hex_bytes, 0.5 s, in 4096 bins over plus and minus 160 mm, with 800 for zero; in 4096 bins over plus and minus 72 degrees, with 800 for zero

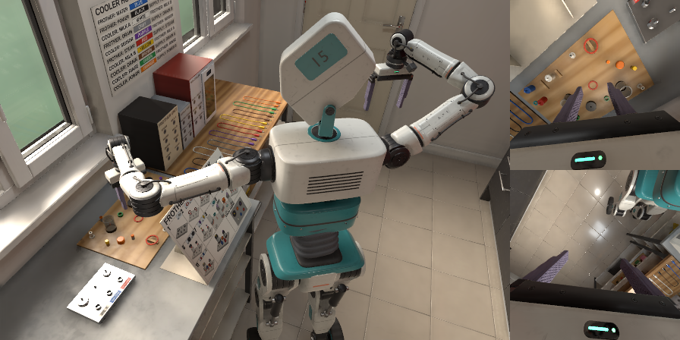R 518 739 1267, 0 100 0, -98 0 -19, 128. L -429 1015 992, 0 100 0, -75 0 -66, 61. Base. Camera 1156, 2 65 76, 100 -3 0

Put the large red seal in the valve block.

800800800800800800000A4080690E801801A39869800800800
